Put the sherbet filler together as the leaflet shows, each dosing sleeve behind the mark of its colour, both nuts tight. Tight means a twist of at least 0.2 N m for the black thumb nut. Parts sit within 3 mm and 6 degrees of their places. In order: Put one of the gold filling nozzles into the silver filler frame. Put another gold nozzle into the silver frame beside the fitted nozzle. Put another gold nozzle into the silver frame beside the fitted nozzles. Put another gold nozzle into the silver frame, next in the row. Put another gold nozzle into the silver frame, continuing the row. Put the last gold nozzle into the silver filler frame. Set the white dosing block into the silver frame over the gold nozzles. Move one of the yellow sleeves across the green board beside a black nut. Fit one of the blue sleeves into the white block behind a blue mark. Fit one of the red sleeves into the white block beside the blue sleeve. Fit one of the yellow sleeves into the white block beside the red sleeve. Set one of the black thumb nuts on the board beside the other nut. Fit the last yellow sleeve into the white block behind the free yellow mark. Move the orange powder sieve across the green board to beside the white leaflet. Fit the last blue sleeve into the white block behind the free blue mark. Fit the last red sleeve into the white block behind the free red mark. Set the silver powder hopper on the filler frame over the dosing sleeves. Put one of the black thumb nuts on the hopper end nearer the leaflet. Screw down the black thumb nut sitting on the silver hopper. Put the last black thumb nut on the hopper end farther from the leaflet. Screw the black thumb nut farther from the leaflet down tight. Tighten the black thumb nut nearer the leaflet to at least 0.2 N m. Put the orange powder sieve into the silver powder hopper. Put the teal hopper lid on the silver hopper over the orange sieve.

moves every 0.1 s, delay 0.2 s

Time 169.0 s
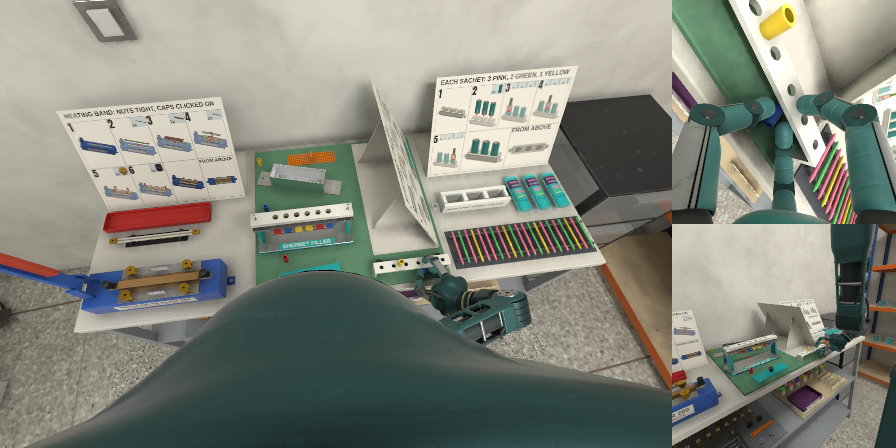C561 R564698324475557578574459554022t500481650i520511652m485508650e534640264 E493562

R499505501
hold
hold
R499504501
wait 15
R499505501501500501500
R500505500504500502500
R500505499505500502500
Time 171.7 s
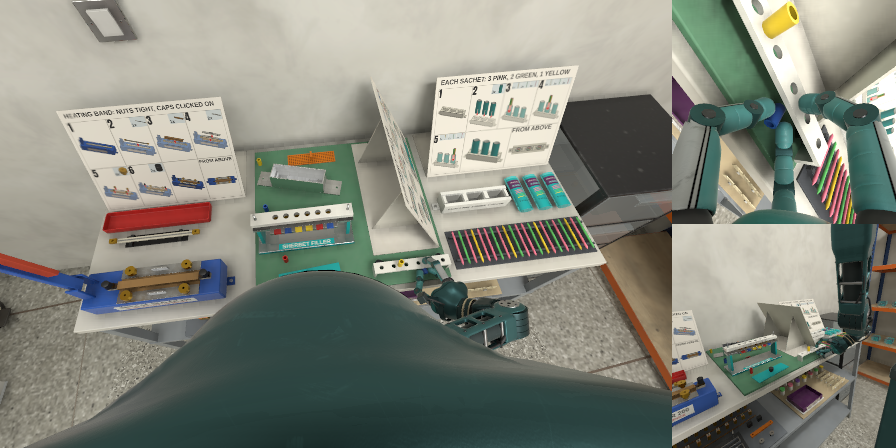C561 R564699324473548583575456550024t500481650i521512652m485508650e536639262 E493562

hold
hold
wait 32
R500498498
R501495496t500498501i494497498m498501501
R501496497500500500500t500495502i499499500m495503502
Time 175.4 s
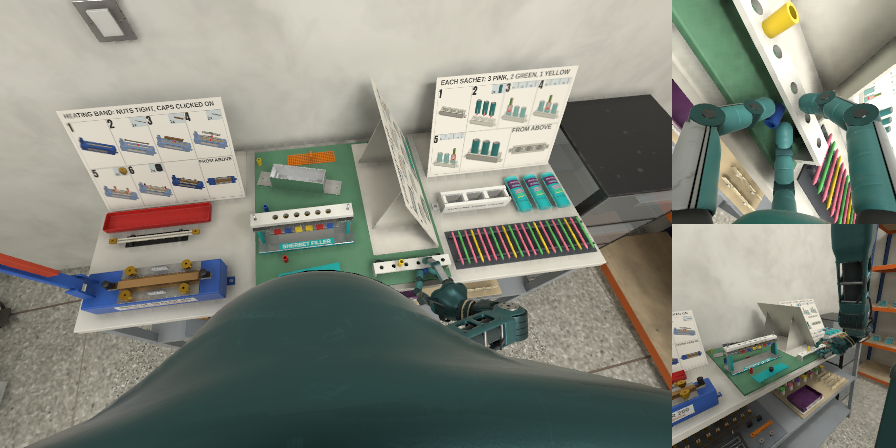C561 R564699324473546585576456548024t500481650i522512652m485508650e537638262 E493562

Rt500493502i503502501m493504502
Ri505503501m494504502
hold
Rt500503500i499499500m501500500
Rt500504498i495497498m505497498
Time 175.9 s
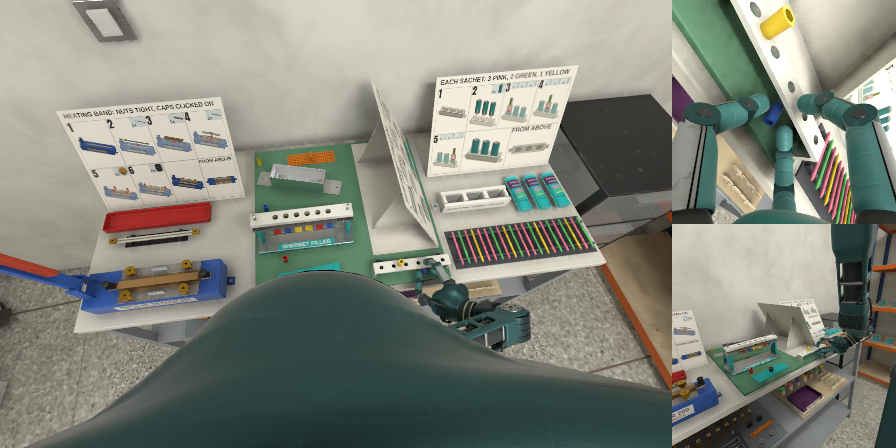C561 R564698323473546585576456548033t500475652i521512652m479512652e536639262 E493562

Rt500502500i499499500m502499500
Rt500501500i499499500
Rt500503500i497498499m503498499
Rt500501501i500500501m501499501
Rt500501500i499499500m502499500
Rt500505498i494497498m506496497
Rt500501500i499500500m501500500
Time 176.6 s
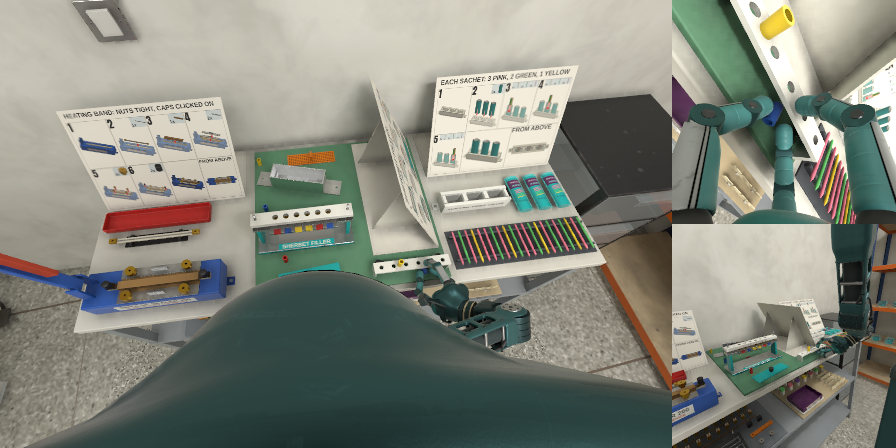C561 R564698323473546585576456548025t500479652i518511651m482510652e536639262 E493562

Rt500504499i495497498m505497498
Rt500503499m503498499
Ri495497498m505497498
R500501500t500497501i501500501m496502502
R500503500t500496502
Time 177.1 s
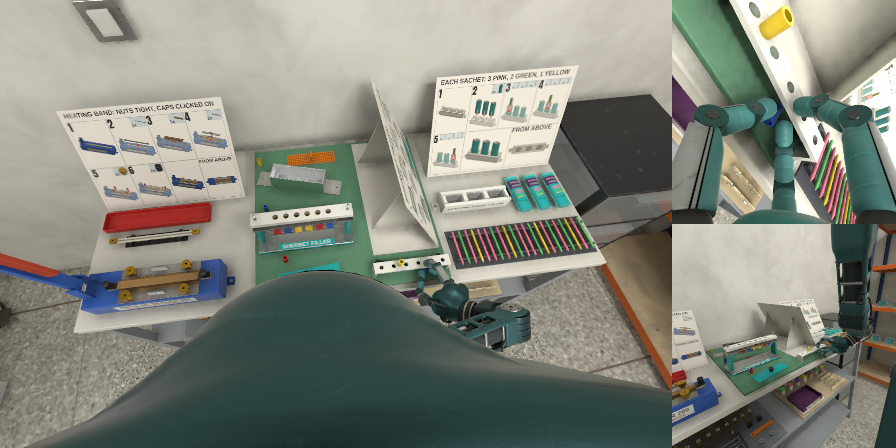C561 R565698323473546585576456548016t500484651i516509651m488507650e536639262 E493562

R500505500i501501502
R499505500
R499504500
Ri497499500
hold
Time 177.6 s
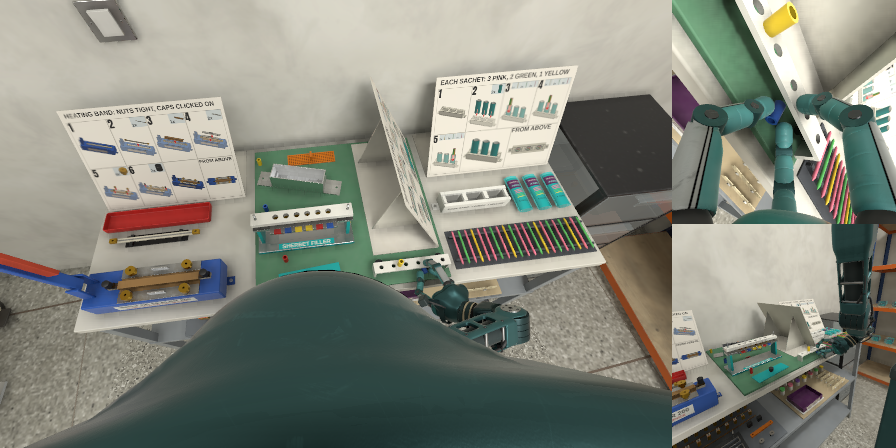C561 R565698323473545585576456548024t500480652i520511653m483510652e537639262 E493562

Ri496497499
Ri495497499
Rt500505500i497498499m504498500
R499503502
Rt500505500m504498500
Rt500505500m504497500
Rt500501500m501500500
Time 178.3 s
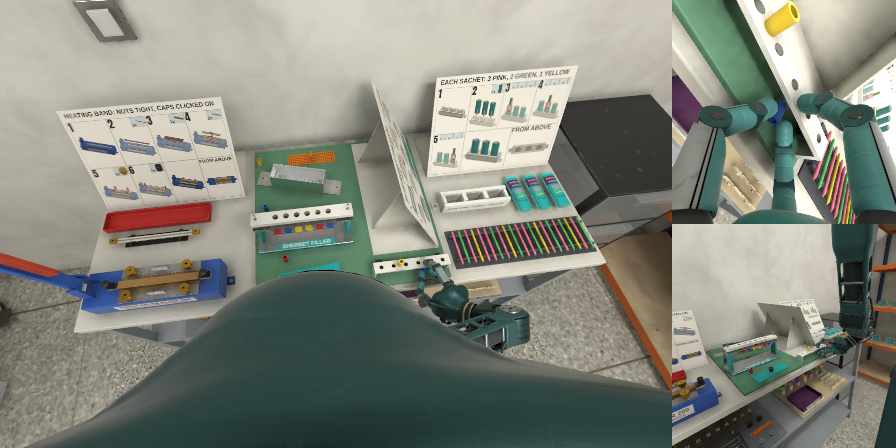C561 R565699323473545585576456548020t500484652i520512653m486508653e537638262 E493562

Rt500504498i492495497m506497497
Rt500507496i486492494m511494494
Rt500510494i483490491m514492491
Rm511494494
R499505501i486492493m509495494
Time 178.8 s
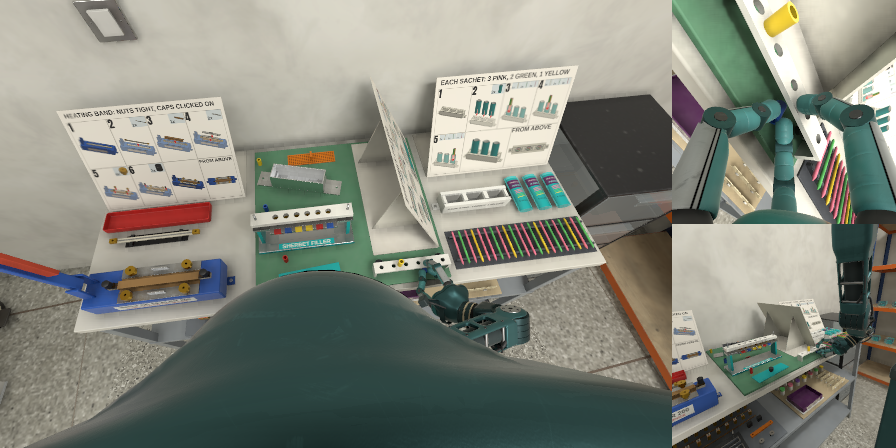C561 R565698323473545585576455548014t500488651i519511653m490506651e537638262 E493562

R500506500t500506497
Rm505497497
hold
hold
R500502500t500502499i493496497m502499498
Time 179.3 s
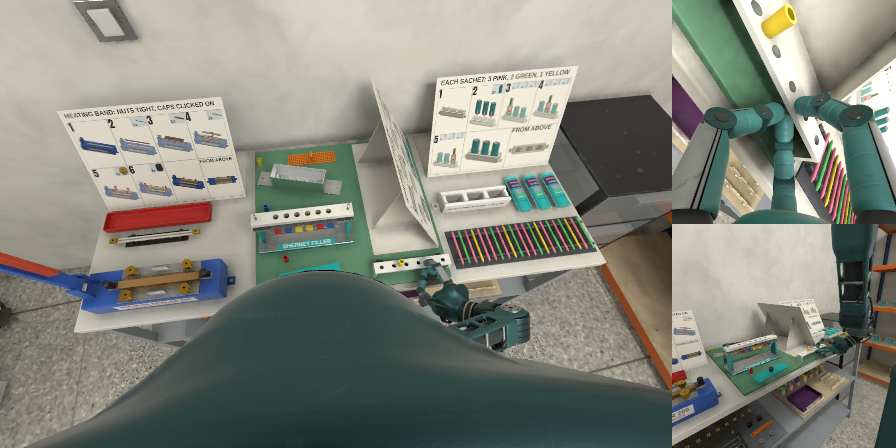C561 R565698323473544585576455548006t500491649i518510652m495503648e537638262 E493562

R500498500t500500499i499500500m500500499
R499497501t500499500i501501500m499500500
R498498503t500498500i502501500m499501500
Rt500498500i503502500m498501500
Rt500497500i503502500m498501500
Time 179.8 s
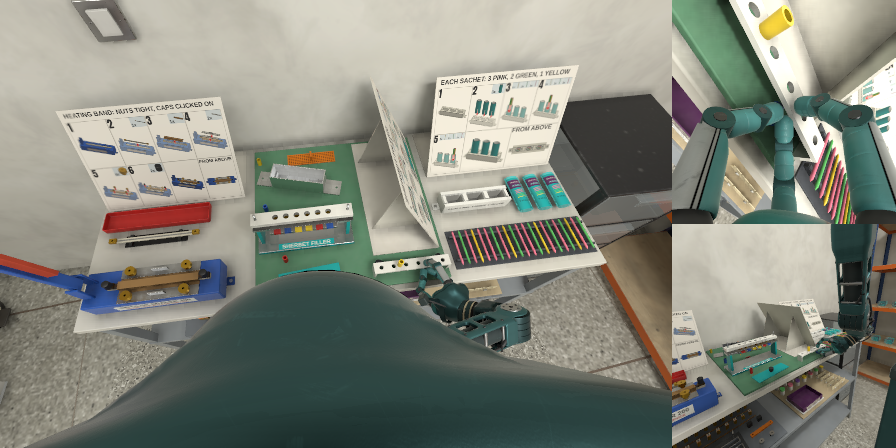C561 R564697323473546585576456548008t500490649i518510652m494504648e536639261 E493562

Rt500497501i501501500m496502501
Ri499499500m496502501
Ri497498500
R501500501t500499500i496498500m497502501
hold
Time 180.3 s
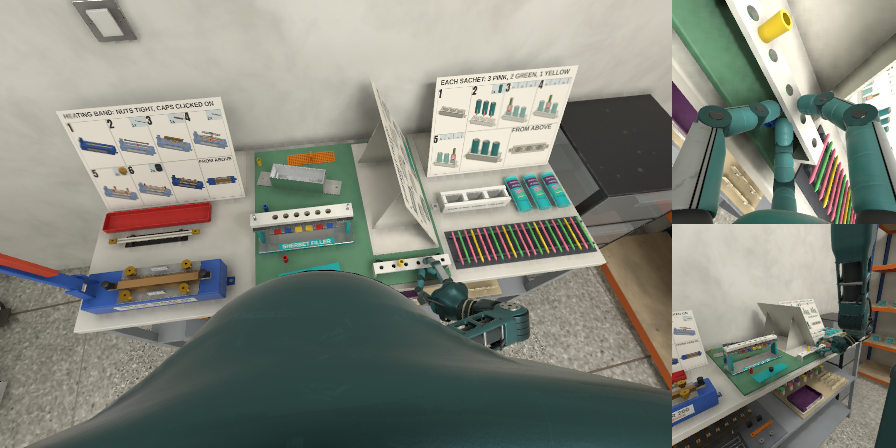C561 R564697323473546585576456548015t500486650i520511652m490506649e535639262 E493562

hold
Rm501499500
hold
Rm502499500
Rt500497500i502501500m498501500
Rt500493501i503502500m494504501
Rt500493502m492504502
Rt500494502i503502501m493504503
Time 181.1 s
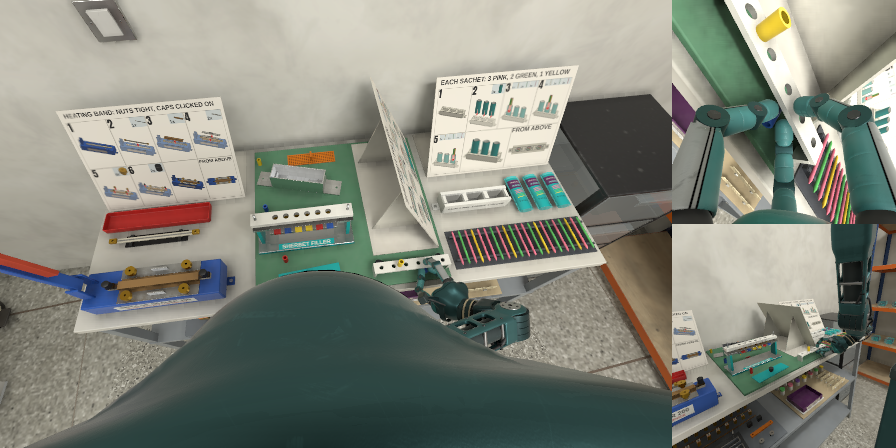C561 R564697324473546585576456548015t500485650i517510652m489506649e536639262 E493562

hold
Rt500498501
Rt500502500i498499500m501499500
Ri497498499m502499499
Rt500505498i493496497m507496497
Rt500499500i499500500m500500501
Rt500502499i497498499m503498499
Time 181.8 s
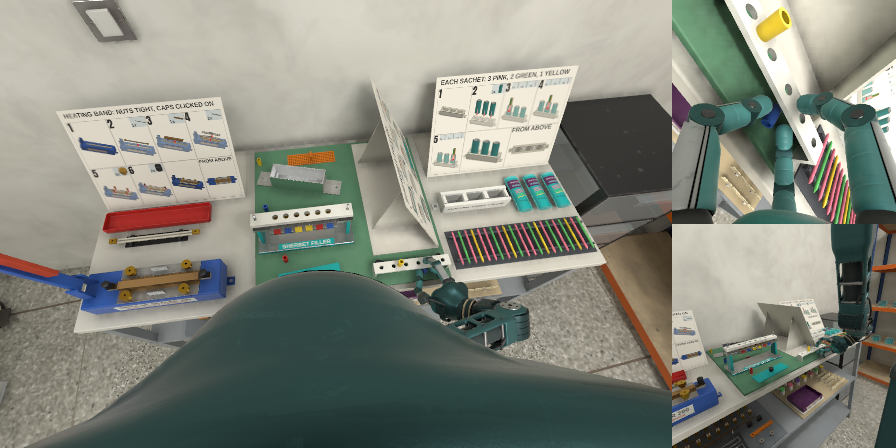C561 R564697324473546585576456548028t500478652i520511652m481511652e536639262 E493562

Rt500505499i494497498m505497498
Rt500507498i492495496m508496496
Rt500503499i496497498m503498498
Rt500496502i502501502m495503503
Ri503502502m493504504
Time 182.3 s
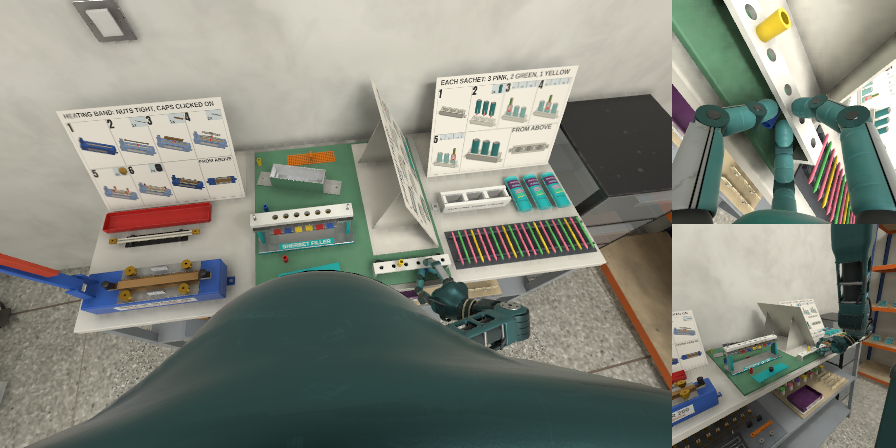C561 R564697324473546585576456548013t500485650i515508651m489506649e536639262 E493562

Ri503502502
R499502501
R499504501m499500500
R500504501
R500504500i499499500
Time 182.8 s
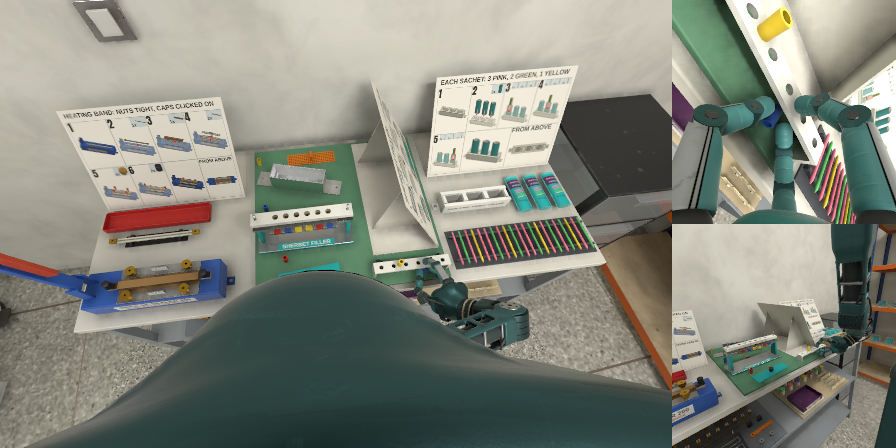C561 R564698324473546585576456548024t500481652i518510653m482510653e536639262 E493562

hold
R500503501i497498499
hold
Ri495497499
Rt500503500i497498499m503499500
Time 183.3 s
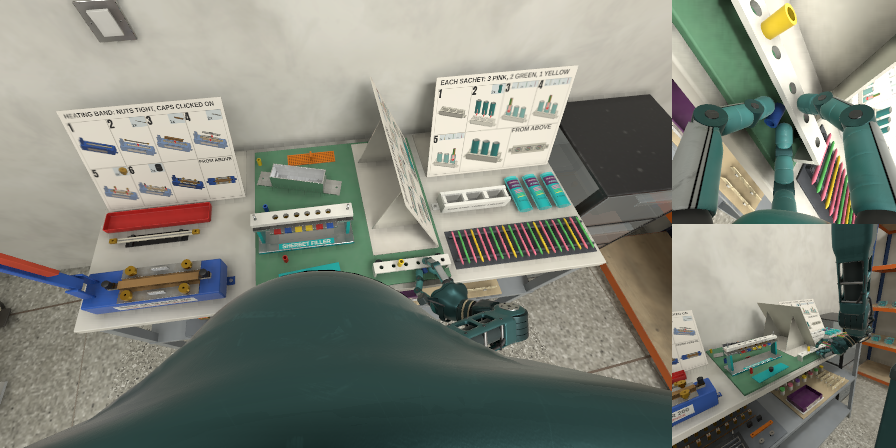C561 R564699324473545585576456548025t500480652i520512653m483510653e537638262 E493562

Rt500505500i498499499m504497500
R499503502
Rt500505500m505497500
R499503501t500505500i499499500m505497500
Rt500502499i495497498m503498498
R499503501t500504497i491495496m507496495
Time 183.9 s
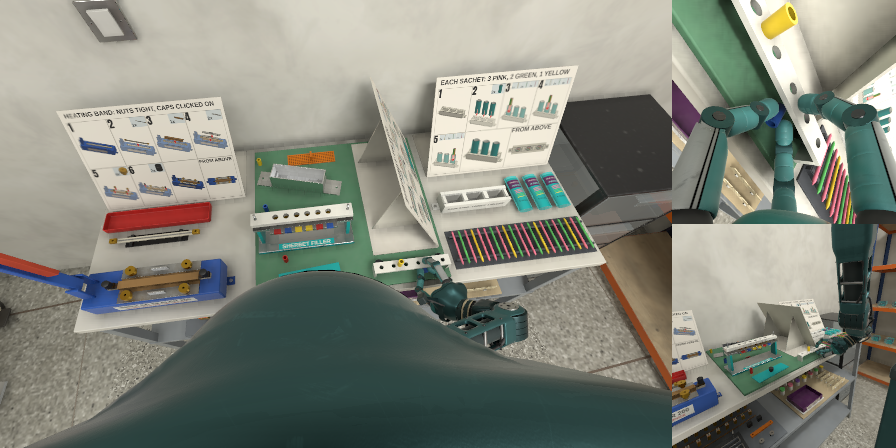C561 R564699324473545585576456548020t500485653i521512653m486508653e537638263 E493562

Rt500506496i487493495m510495494
Ri489494495m509495495
Ri490494496m506497497
hold
Rm505498497
